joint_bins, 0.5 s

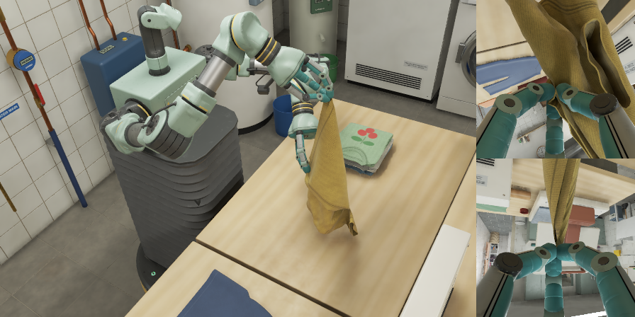R joints 116 20 -62 77 110 -111 13, 622 -65 1284, 73 27 -63, 0 92 39, 0, tips 0 -6 147, 6 5 146, -7 1 147. L joints 83 30 -67 110 -133 70 98, 568 -36 1013, 49 -67 -56, 81 58 0, 3, tips 0 8 148, 8 -5 148, -8 -6 149. Torso joints 255. Base. Camera 1013 -897 1900, -47 59 -65, 83 56 -9

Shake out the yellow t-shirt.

128 128 128 128 128 128 128 62 128 128 128 128 128 128 128 128 128 128 128 128 128 128 128 128 47 128 149 131 147 117 134 107 116 133 128 128 128 128
